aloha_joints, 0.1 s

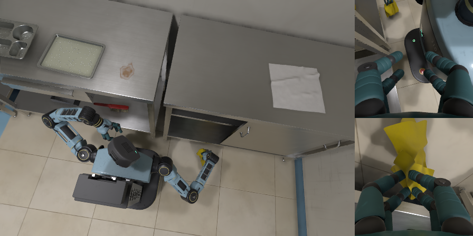R joints -49 40 48 105 -112 74 41, 266 -552 187, 28 7 -96, -40 91 -5, 0, tips 18 -18 129, 19 -3 128, -19 2 132, -19 -14 131. L joints 113 56 -52 128 -30 86 -101, 193 78 651, -15 -56 -82, -96 26 0, 36, tips 19 26 131, 19 -26 131, -19 -26 131, -19 26 131. Torso joints 83. Camera -83 -220 1822, 36 -3 -93, 16 -98 9
[1.980, 0.979, -0.902, 2.237, -0.519, 1.508, -1.761, 0.32, 0.019, 0.026, 0.131, 0.019, -0.026, 0.131, -0.019, -0.026, 0.131, -0.019, 0.026, 0.131, -0.847, 0.692, 0.846, 1.836, -1.961, 1.298, 0.722, 0.00, 0.018, -0.018, 0.129, 0.019, -0.003, 0.128, -0.019, 0.002, 0.132, -0.019, -0.014, 0.131, 0.083]

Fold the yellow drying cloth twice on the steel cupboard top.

[1.981, 0.979, -0.901, 2.236, -0.519, 1.508, -1.761, 0.32, 0.019, 0.025, 0.131, 0.019, -0.027, 0.131, -0.019, -0.026, 0.131, -0.019, 0.026, 0.131, -0.880, 0.687, 0.999, 2.034, -1.962, 1.532, 0.841, 0.00, 0.019, -0.003, 0.123, 0.019, -0.023, 0.113, -0.019, -0.028, 0.110, -0.019, 0.017, 0.114, 0.083]
